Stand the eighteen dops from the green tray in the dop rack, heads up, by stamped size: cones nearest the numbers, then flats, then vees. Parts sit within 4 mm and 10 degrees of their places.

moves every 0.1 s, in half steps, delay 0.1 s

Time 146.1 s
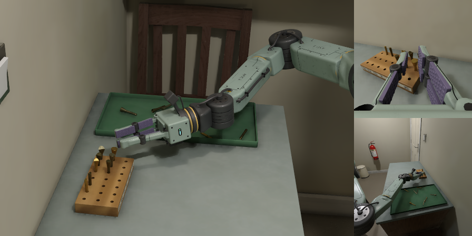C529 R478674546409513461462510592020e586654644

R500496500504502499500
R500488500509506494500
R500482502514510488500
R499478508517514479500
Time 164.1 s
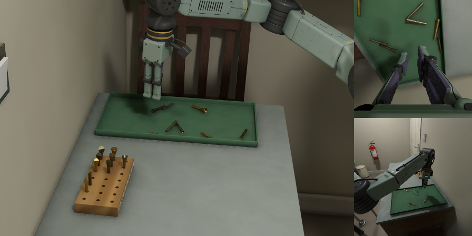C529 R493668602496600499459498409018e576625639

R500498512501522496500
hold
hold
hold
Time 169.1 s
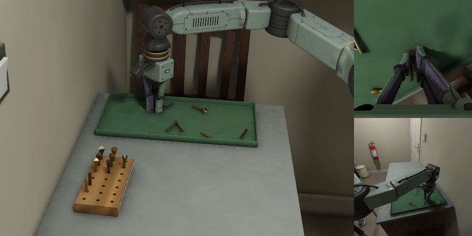C529 R494688616501600502429499570009e580629641

hold
hold
hold
hold
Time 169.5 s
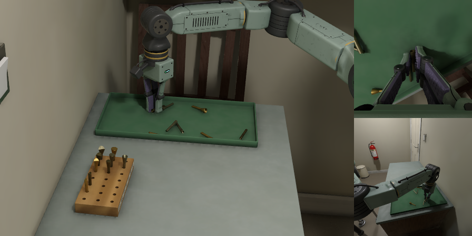C529 R494688616501600502429499570008e579629641

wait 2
R504476497
R506454497500496500500
R504450501500484500500
R500466502498474498500e499482496
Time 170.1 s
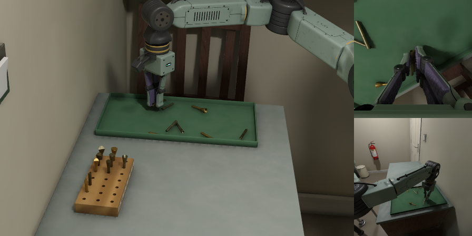C529 R495681616501600502425499566008e580626641

R498478502498466498500e497486496
R498482500500464500500
R498484498500462500500
R498486498500464498500
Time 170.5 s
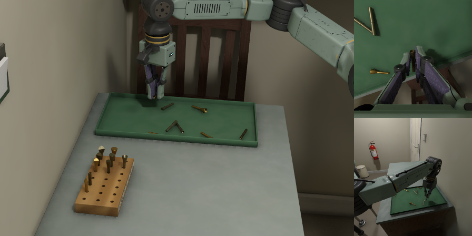C529 R494676616501600502410500544008e580624641

R497486496500464498500
R497488496500462500500
R497490494500462500500e500494498
R499490494500464500500e497492496
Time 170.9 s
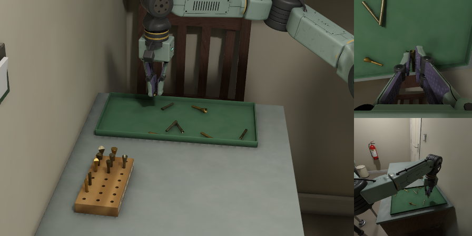C529 R494674615502600502402501517008e579623640

R499488494500464500500e497494496
R499488494498464498500e495498497
R499490492498464498500e493498497
R498492488500462498500
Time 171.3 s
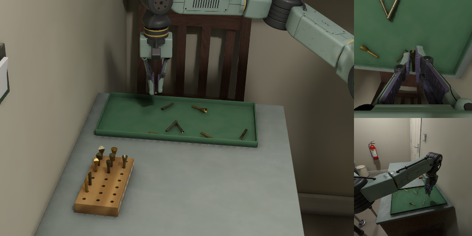C529 R494671614502600501400502490008e578623639

R498494486500462500500
R496494488500464500500
R498492488500464500500
R498492486500464498500
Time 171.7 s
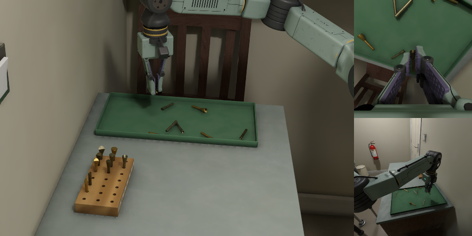C529 R493670611501600502407502463008e577623639

R498494486500464498500e495496495
R498496486498462500500e495496497
R497496484498462500500
R497496482500464500500
